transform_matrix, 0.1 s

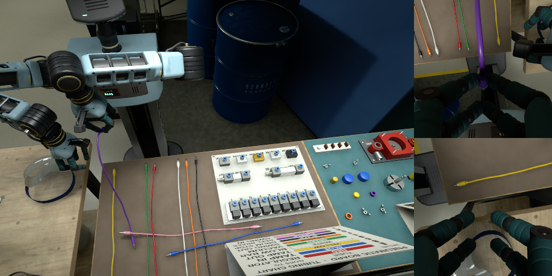R 392 -141 1058, 2 9 -100, 98 -18 0, 17, tips 19 -17 131, 19 17 131, -19 17 131, -19 -16 131. L 368 -19 1211, -14 2 -99, -16 -99 0, 5, tips 19 10 130, 19 -11 131, -19 -5 130, -19 5 129. Base. Camera 856 201 1786, -56 11 -82, 16 99 3
right matrix: 0.178 0.984 0.016 0.392 0.980 -0.179 0.087 -0.141 0.088 0.000 -0.996 1.058; gripper: 0.017; thumb: 0.019 -0.017 0.131; index: 0.019 0.017 0.131; middle: -0.019 0.017 0.131; ring: -0.019 -0.016 0.131
left matrix: 0.977 -0.161 -0.138 0.368 -0.160 -0.987 0.019 -0.019 -0.139 0.004 -0.990 1.211; gripper: 0.005; thumb: 0.019 0.010 0.130; index: 0.019 -0.011 0.131; middle: -0.019 -0.005 0.130; ring: -0.019 0.005 0.129
base: 0.000 0.000 0.000

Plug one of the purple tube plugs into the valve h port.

right matrix: 0.177 0.984 0.016 0.392 0.980 -0.178 0.088 -0.141 0.089 0.000 -0.996 1.059; ring: -0.019 -0.017 0.131
left matrix: 0.983 -0.179 -0.030 0.385 -0.179 -0.984 -0.001 -0.021 -0.029 0.006 -1.000 1.268; gripper: 0.000; thumb: 0.019 -0.011 0.118; index: 0.019 0.024 0.107; middle: -0.019 0.026 0.107; ring: -0.019 -0.025 0.107
